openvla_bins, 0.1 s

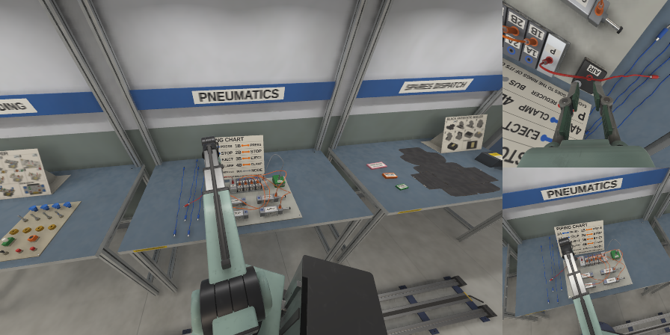R -213 53 1030, 5 80 60, -75 43 -51, 24. Base. Camera 852, 0 -76 -65

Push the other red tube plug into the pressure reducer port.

121 133 129 120 147 139 65 128 128 128
